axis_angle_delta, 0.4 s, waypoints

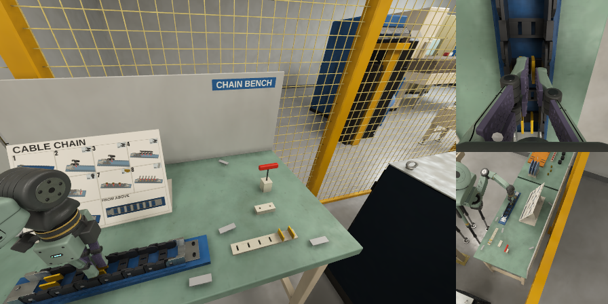R 536 205 60, -4 0 -100, -99 9 4, 8. Base. Head -20 31. Camera 241 -31 503, 80 -29 -52, -34 -94 0

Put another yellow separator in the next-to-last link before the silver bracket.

position: -0.5 -4.6 2.4; rotation: -0.01 -0.02 -1.00 8.5; gripper: 0.9
base: 0.0 0.0 0.0
